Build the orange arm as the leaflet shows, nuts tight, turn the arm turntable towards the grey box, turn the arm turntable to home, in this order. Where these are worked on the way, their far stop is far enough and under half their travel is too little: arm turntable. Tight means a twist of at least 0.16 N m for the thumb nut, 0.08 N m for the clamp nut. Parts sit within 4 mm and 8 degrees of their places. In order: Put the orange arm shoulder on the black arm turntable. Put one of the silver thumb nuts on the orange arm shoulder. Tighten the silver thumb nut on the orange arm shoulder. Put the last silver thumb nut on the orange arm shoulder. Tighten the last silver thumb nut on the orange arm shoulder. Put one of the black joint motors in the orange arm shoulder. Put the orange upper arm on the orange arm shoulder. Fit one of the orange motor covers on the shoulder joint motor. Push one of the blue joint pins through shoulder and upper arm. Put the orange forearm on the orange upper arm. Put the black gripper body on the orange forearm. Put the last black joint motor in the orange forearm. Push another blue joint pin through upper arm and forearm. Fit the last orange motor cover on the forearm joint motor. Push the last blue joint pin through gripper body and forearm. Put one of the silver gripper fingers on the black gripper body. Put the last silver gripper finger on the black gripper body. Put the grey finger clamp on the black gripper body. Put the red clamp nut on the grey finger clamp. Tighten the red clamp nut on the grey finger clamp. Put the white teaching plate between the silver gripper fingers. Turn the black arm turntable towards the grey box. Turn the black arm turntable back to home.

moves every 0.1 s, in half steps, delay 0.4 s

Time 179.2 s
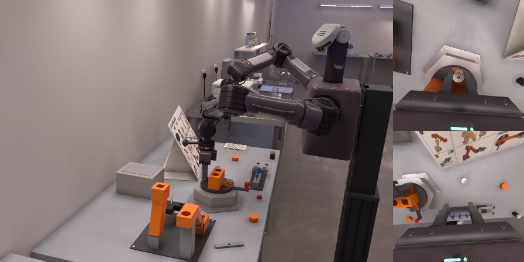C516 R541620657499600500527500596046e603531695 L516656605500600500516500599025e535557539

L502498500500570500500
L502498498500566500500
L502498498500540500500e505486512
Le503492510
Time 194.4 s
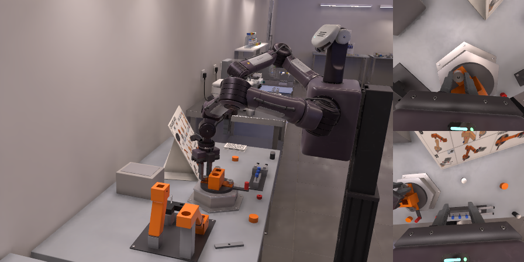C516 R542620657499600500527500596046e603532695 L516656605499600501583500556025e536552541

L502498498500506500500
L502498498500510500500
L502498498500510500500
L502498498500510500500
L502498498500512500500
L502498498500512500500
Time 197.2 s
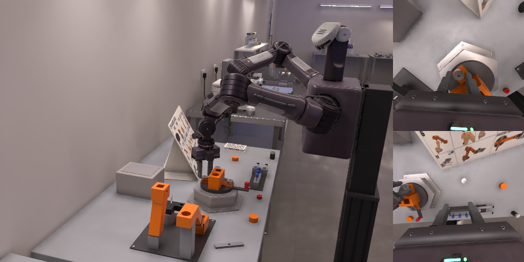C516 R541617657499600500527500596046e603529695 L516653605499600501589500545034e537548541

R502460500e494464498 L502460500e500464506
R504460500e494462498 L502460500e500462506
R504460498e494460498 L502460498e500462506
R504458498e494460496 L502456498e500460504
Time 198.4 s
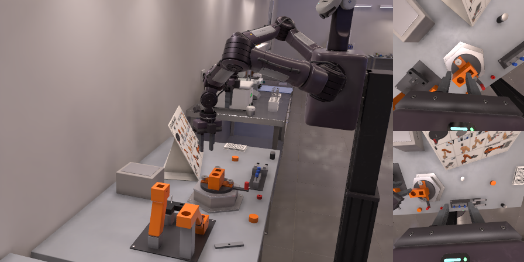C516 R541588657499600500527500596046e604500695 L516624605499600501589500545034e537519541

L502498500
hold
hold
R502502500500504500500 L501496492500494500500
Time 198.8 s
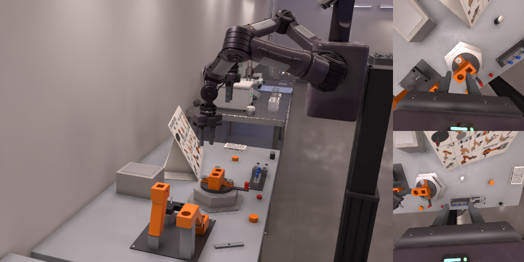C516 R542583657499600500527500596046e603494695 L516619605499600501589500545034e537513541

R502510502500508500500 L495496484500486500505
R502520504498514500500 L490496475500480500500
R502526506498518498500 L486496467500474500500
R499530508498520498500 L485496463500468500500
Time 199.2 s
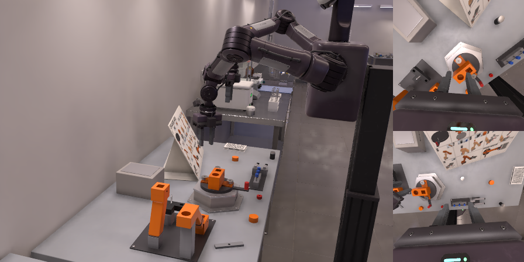C516 R541583657499600500527500596046e604494695 L516619605499600501589500545034e537513541

R499532508498522498500 L483496461500466500507
R501534508498524498500 L483496459500466500500
R501534510498524500500 L481496457500464500500
R499532510498524500500 L481496457500464500500
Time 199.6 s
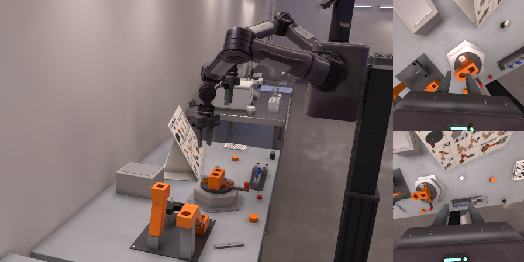C516 R541587658500600499536501593046e602497697 L514618600499600501581500558034e537514537

R499532508498524498500 L483496459500466502505
R501534508498522498500 L483496459498466500500
R501534508498522498500 L481494459498464500500
R501534510498524500500 L481494460500464500500
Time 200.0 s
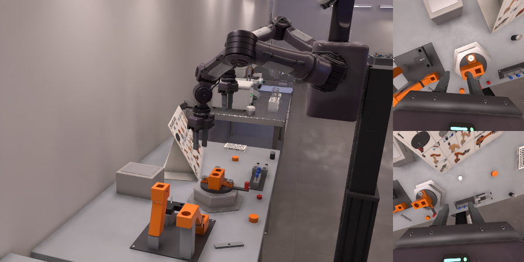C516 R540595660501600498552501585046e601502699 L509618591499600501563500578041e538515529

R499534510498524500500 L483494459500466500504
R499534508496524498500 L485496459500466500500
R499534508496522498500 L483496459500466500503e505500486
R501534510498522500500 L483496459500464500500
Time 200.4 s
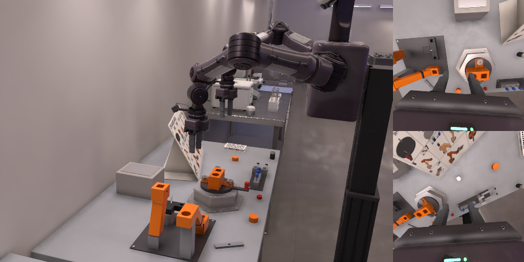C516 R540603662503600496567501575046e599508700 L504617581499600500539500592046e539517522

R501534510498524500500 L481494459500464502500
R499534510498524498500 L483496459498466500500
R499532512498522498500 L483496459498466500505
R499534510498522498500 L483498461500464500500
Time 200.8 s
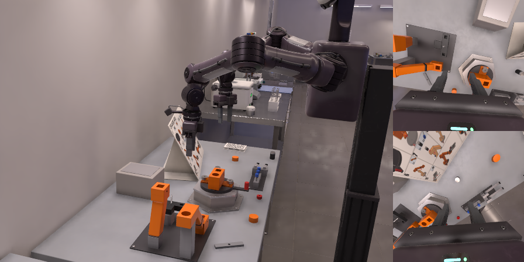C516 R539611664503600493579502561046e598514702 L500617572500600500513500599053e542517516

R499534508498524500500e492520497 L485498461500464500500
R502534506498524500500 L485500459500466500500
R501532508498522498500 L485502457500466500503
R499534508498522498500 L485502459500466500500
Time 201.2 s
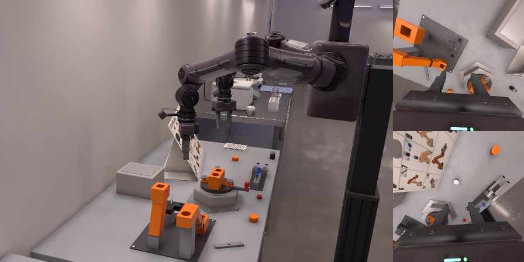C516 R538619666503600491589501546046e598519703 L495616562499600500485500599058e543519512

R500534506496524500500 L483502459500466502500
R500538506496524500500 L483504461498466502500
R500544506496522500500 L485504461498464500500
R500548504494522502500 L485504461500464500500
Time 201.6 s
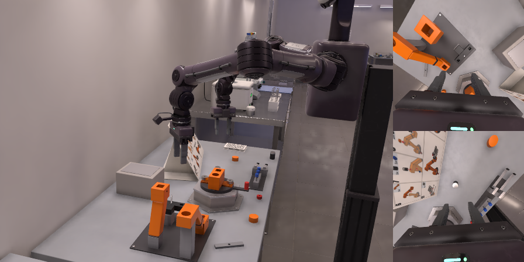C516 R537627668503599489596500529046e597524704 L491617553500600500459500591061e545520508

R498550504494522502500 L485504461500466500504
R498550504494522502500 L485506461500466500500
R498550502494522502503 L485508459500464500505
R498550500494522502500 L485508461500464502500
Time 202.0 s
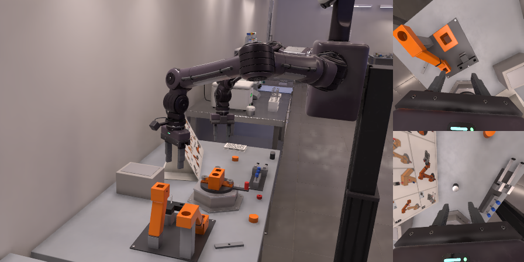C516 R536636669502599486599500511046e597531704 L487618544500600499436500576061e546522505

R498548498494522502500 L487506463500466502504
R500544500494522502500 L489506465500468500500
R500540500494518502503 L490504469500472500500
R500532502496514502495 L494504475500480500500
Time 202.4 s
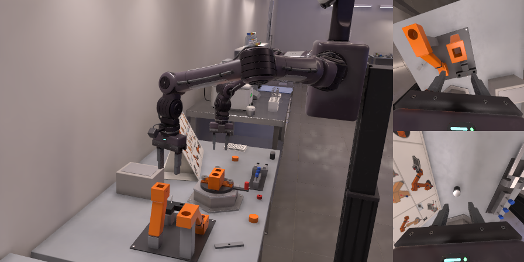C516 R535648669498598481600501493046e598540704 L483620534500600500417500556064e547525504

R500520500496510500500 L497502484500486500500
R500508500498506500500 L501500492500492502500
R502502500500502500505
hold
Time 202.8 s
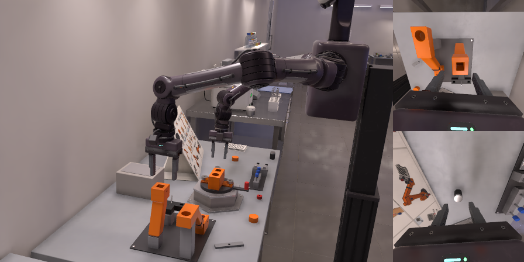C516 R534658669494597477597500477049e599548704 L479622526500600500406500534068e547527504

hold
R504498502
hold
hold
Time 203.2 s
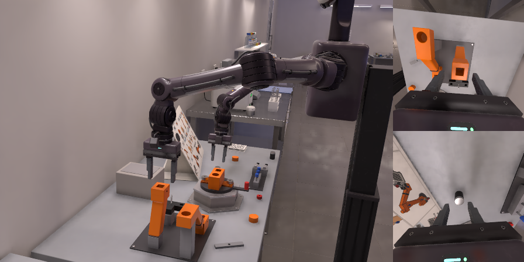C516 R533661669493597476596500472044e599550703 L478622523500600500404500527068e547528503

hold
hold
hold
R506496502 L504496504
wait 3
R502504498
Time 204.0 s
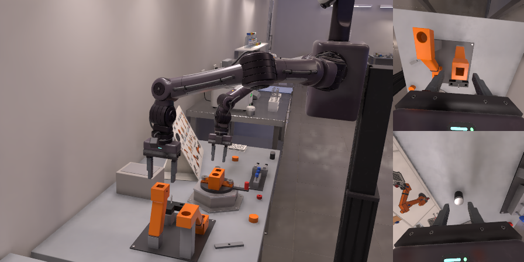C516 R534661669493597476596500472044e599550703 L478622524499600500404499527068e547528503

R502512496500500502503
R502518496e489508487
R502522496500500500497 Le493494514
R502522496
R502522496500500500493
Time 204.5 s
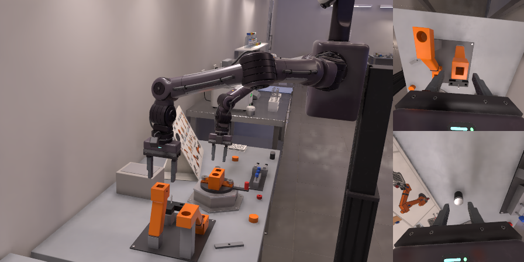C516 R534661669493597476596500472044e599550703 L478622524499600500404499527068e547527503

R502516496
R502512496
hold
hold
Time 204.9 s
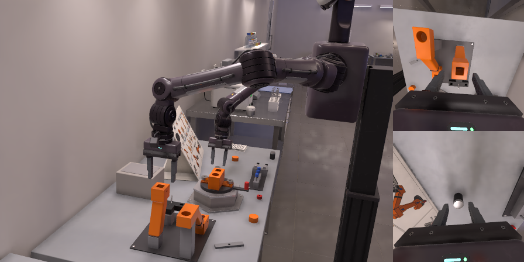C516 R534666668493597476596500472047e598553701 L478622524499600500404499527068e547527504

R504498502498500502460
hold
R504500500500500500500
hold
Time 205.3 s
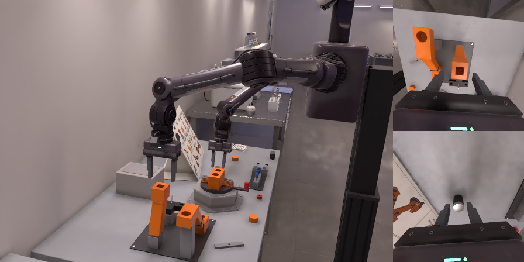C516 R533669667493597476596500472040e597555700 L478622524499600500404499527068e547526504

L504498500
hold
hold
R502482498
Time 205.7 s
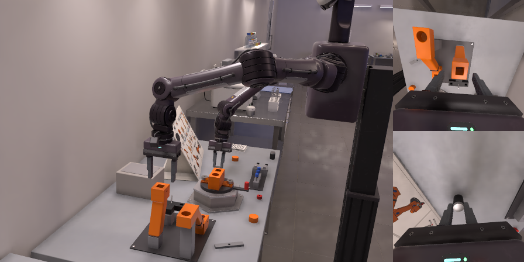C516 R533669667493597475596500472026e597555700 L478622524499600500404499527068e547526504

R502464496
R502444496e501466512
R505428492e503458514
R503418480e503458512
R502416468e499460508
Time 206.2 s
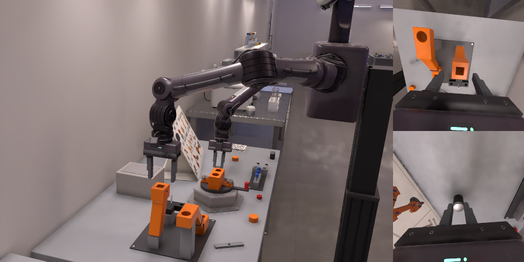C516 R534668667493597476596500473026e597554701 L478622524499600500404500527068e547526504

R501424454e490466499
R499436438
R498450422
R498464414
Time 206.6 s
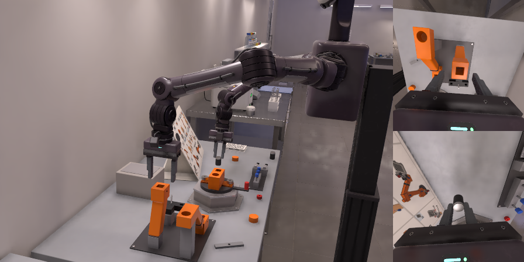C516 R533653664492597476596501472026e599545705 L478622524499600500404499527068e547526504

R497472410
R497474410
R499476410e459496451
R496476412
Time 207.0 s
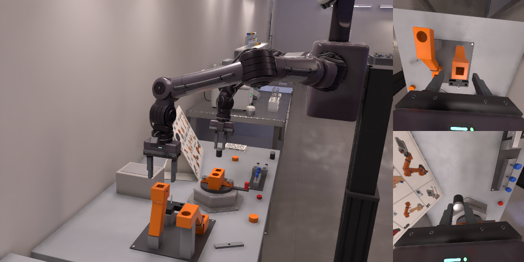C516 R533639651493597476596500472026e597540704 L478622524499600500404500527068e547526504

R494480411
R495486409
R493492409
R491500409
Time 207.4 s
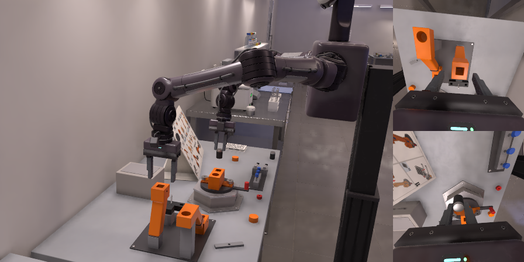C516 R532633630493597476596500472026e589539695 L478622524499600500404499527068e547526504

R490506417e469506424
R491508429
R492512449
R496516470
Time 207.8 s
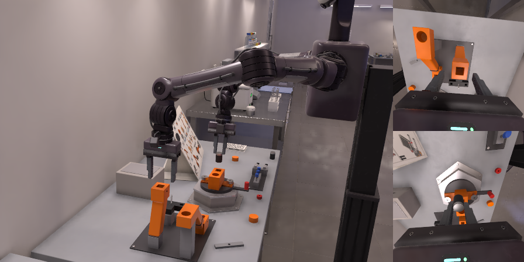C516 R530630610493597476596500472026e581540682 L478622524499600500404499527068e547526504

R499512488
R502502498
hold
hold
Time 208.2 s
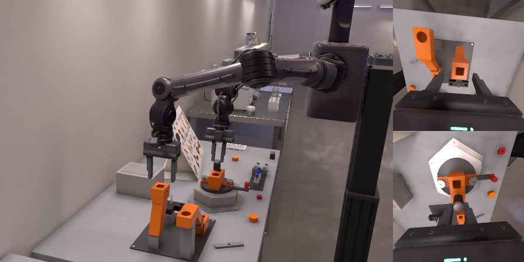C516 R527633593493597476596500472026e577542667 L478622524499600500404499527068e547526503

hold
R502500500
hold
R502502502
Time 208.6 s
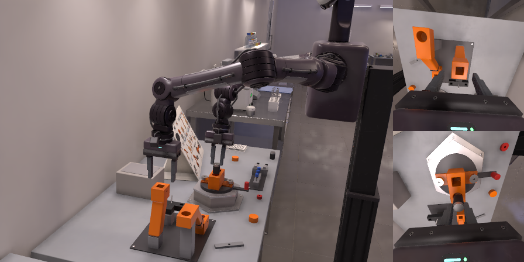C516 R527635591493597476596500472026e576543665 L478622524499600500404499527068e547526504

R502504502
R502506502
R504506502
R504506502
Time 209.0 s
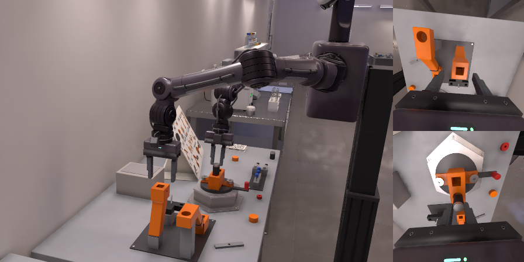C516 R527635591493597476596500472026e576543665 L478622524499600500404499527068e547526504

R504506502
R504506500
R502506502
R502506502
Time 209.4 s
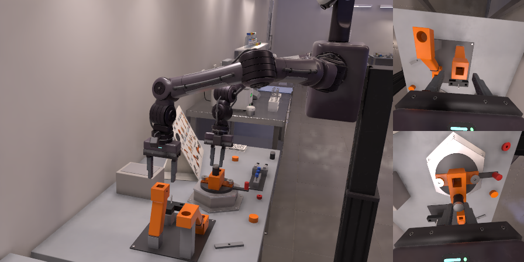C516 R526637591493597476596500473026e576544665 L478622524499600500404499527068e547526504

R504506502
R504506500
R504506500
R504506502
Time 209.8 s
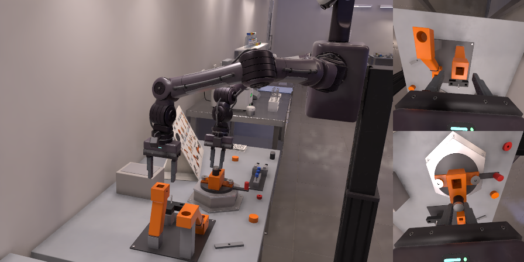C516 R526638591493597476596500472026e576545664 L478622524499600500404499527068e547526504

R504506502
R502506502
R502506500
R504506500
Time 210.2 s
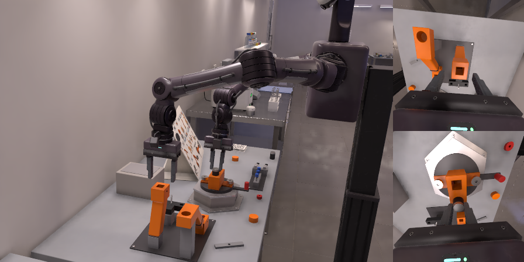C516 R526640591493597476596500472026e576546664 L478622524499600500404499527068e547526504

R504506500
R504506502
R504498502
hold
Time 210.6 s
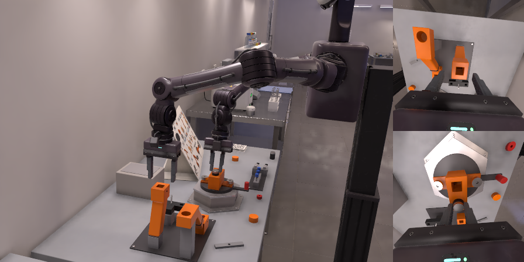C516 R526642591493597476596500473026e577547663 L478622524499600500404499527068e547526504

hold
hold
R504498500
hold
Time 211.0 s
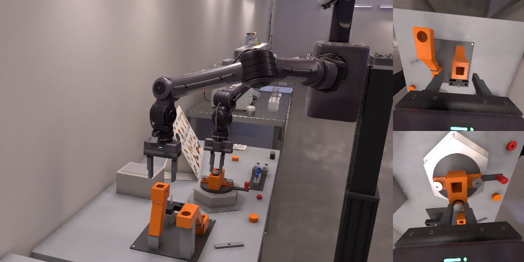C516 R526643592493597475596500472026e577548663 L479622524499600500404499527068e547526504

hold
R504504500
R504508500
R504512502
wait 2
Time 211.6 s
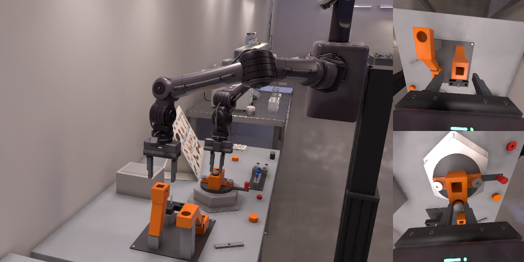C516 R526643591493597476596500472026e577548663 L478622524499600500404499527068e547526504

hold
hold
hold
hold
hold
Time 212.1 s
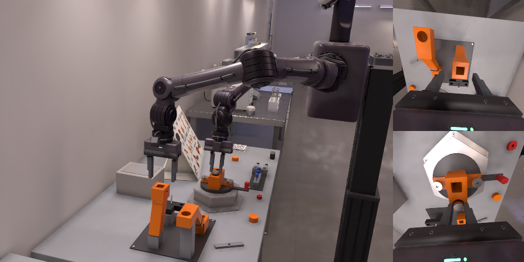C516 R526643591493597475596500472026e577548663 L479622524499600500404499527068e547526504

hold
R504510502
hold
hold
R502498502500500500500
hold
hold
R504498500
R504500500500500500515
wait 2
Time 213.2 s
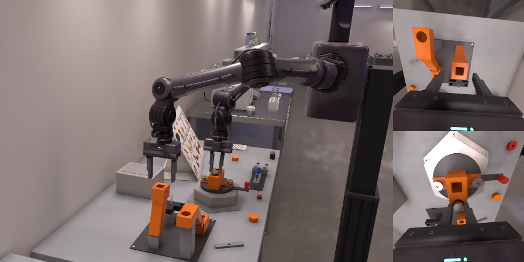C516 R526643591493597475596500473026e577548663 L478622524500600500404500527068e547526504

hold
hold
hold
hold
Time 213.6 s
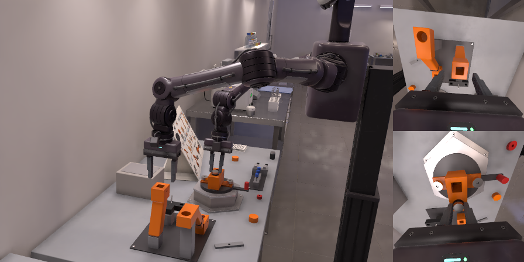C516 R526643591493597475596500472026e577548663 L478622524499600500404499527068e547526504

hold
R506486506
R509472513
R514450523502502502500
R522436532500502502503
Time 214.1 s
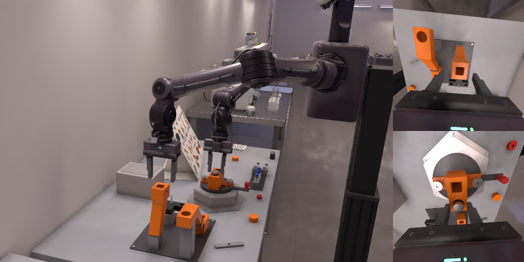C516 R526643591493597475596500473041e577548663 L478622524499600500404499527068e547526504

R538448551496500502500
R553470568492498501496
R561486577490500503500e549496600
R564494579488500503492e559498597
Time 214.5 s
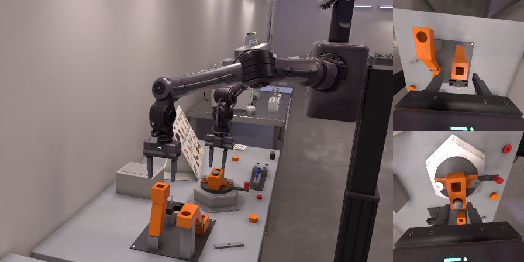C516 R527637594492597476596501472041e577545668 L478622524499600500404499527068e547526504

R567496577488500501500
R567498575490500501497
R567500573490498503500
R569504573490498503500
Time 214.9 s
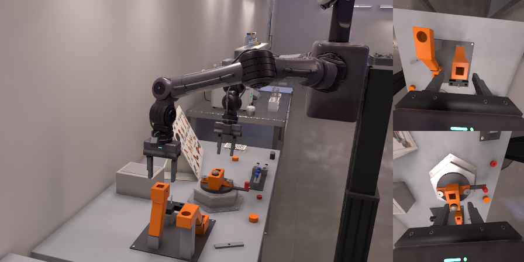C516 R537629608490595471596501472044e585542688 L478622524499600500404500527068e547526504

R571508571488500501500
R573512570486500503500e606498554
R575516568486500503500
R574516564488500503497
